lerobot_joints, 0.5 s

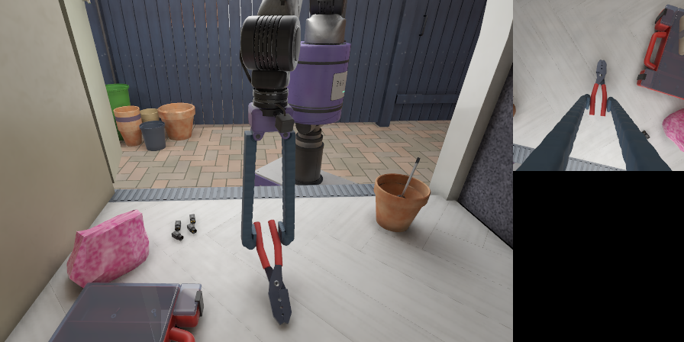R joints 65 73 57 0 50 -27, 424 -829 595, 0 -1 -100, -62 -79 0, 57. Torso joints 105. Camera 758 -1225 1043, -60 64 -47, 73 68 0
{"j1.pos": 64.6, "j2.pos": 72.7, "j3.pos": 57.4, "j4.pos": 0.1, "j5.pos": 49.5, "j6.pos": -26.7, "grip.pos": 30, "t1.pos": 105.0}

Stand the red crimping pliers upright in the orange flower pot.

{"j1.pos": 62.6, "j2.pos": 73.5, "j3.pos": 42.7, "j4.pos": 0.1, "j5.pos": 63.6, "j6.pos": -24.6, "grip.pos": 27, "t1.pos": 105.0}
